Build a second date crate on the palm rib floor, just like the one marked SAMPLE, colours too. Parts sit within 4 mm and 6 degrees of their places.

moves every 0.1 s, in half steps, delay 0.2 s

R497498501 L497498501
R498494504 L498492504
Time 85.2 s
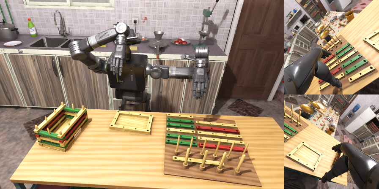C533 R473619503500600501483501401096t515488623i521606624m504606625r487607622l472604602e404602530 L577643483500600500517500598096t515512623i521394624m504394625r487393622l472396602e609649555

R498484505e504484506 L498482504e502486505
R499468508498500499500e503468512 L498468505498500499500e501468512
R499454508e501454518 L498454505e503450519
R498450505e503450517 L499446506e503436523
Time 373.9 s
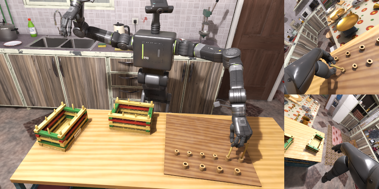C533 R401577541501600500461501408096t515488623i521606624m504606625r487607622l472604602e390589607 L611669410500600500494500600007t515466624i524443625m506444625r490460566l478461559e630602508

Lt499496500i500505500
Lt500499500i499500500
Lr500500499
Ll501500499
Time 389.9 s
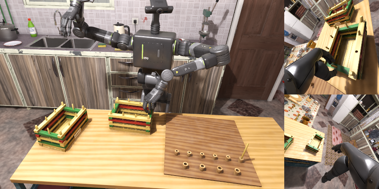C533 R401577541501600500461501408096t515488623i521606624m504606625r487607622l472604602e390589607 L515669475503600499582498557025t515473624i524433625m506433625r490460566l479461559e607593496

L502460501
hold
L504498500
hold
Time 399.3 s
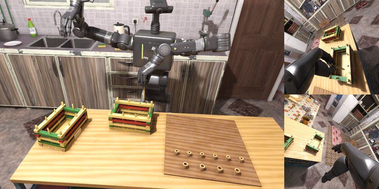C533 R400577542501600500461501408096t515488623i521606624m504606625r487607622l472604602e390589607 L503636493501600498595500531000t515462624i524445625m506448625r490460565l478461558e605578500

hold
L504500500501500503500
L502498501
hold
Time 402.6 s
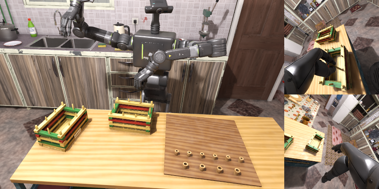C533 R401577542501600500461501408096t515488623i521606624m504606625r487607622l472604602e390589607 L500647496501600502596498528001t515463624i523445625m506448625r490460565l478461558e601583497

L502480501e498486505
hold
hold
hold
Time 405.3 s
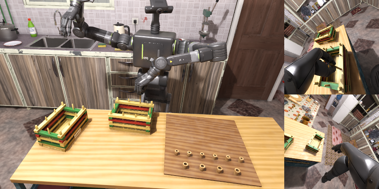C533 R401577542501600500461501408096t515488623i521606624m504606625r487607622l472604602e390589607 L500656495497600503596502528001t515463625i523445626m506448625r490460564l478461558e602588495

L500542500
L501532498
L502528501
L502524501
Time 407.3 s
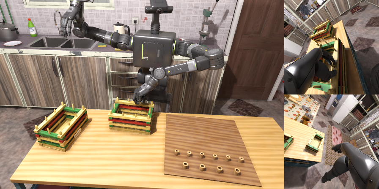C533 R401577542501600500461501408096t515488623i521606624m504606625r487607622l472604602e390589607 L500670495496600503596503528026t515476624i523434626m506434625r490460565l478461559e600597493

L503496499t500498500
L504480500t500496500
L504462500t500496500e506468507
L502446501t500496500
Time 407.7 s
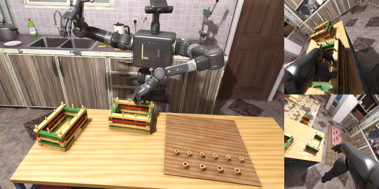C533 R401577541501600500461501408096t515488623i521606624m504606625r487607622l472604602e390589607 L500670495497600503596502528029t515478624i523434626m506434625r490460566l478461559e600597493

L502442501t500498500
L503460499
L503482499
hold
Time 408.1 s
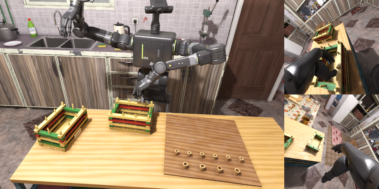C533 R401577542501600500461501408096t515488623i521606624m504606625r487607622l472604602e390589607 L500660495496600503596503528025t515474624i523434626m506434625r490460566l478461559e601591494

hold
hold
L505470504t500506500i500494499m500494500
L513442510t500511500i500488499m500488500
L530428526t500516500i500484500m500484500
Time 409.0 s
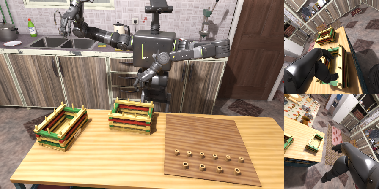C533 R400577541501600500461501408096t515488623i521606624m504606625r487607622l472604602e390589607 L505647500496600503596503528058t515489624i523416625m506416625r490460566l478461559e608584499

L539466539t500511498
L523482521i500495499
hold
L503498499
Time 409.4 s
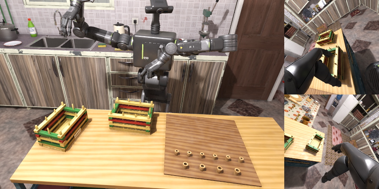C533 R401577542501600500461501408096t515488623i521606624m504606625r487607622l472604602e390589607 L515638511496600502596504528096t515510623i524397625m507395625r490460566l479461559e619580506

L501498498
hold
hold
hold
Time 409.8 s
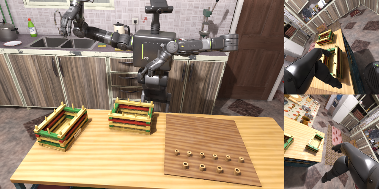C533 R401577542501600500461501408096t515488623i521606624m504606625r487607622l472604602e390589607 L516637512496600503596503528096t515513623i524394624m507394625r490460566l479461559e620580507

hold
hold
hold
hold
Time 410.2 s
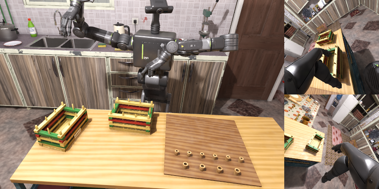C533 R401577542501600500461501408096t515488623i521606624m504606625r487607622l472604602e390589607 L516637512496600503596503528096t515513623i524394624m507394625r490460566l479461559e620580507

hold
hold
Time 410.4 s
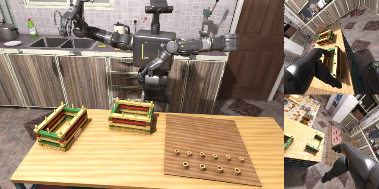C533 R401577542501600500461501408096t515488623i521606624m504606625r487607622l472604602e390589607 L516637512496600503596503528096t515513623i524394624m507394625r490460566l479461559e620580507

hold
hold
hold
hold
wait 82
done
